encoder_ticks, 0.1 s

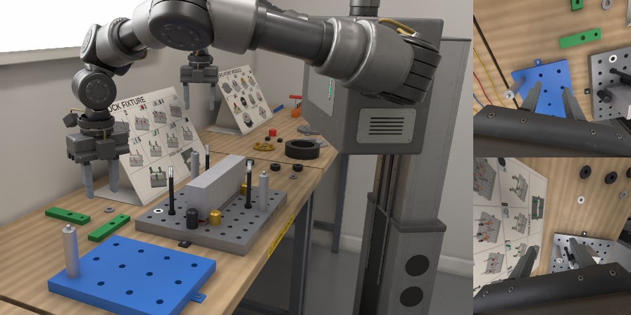R joints 128 49 -122 130 -73 17 84, 411 -331 244, 0 0 -100, -99 12 0, 66. L joints 106 8 -123 73 -65 24 -79, 617 136 164, 0 0 -100, -81 -58 0, 42. Torso joints 805. Base. Camera 424 982 514, -9 -94 -32, -100 9 3
3507,2606,656,3531,1216,2243,3003,66,3258,2139,647,2875,1313,2326,1150,42,805,0,0,2048

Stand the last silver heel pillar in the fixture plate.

3507,2607,656,3530,1216,2243,3002,66,3255,2176,610,2816,1316,2355,1086,42,805,0,0,2048
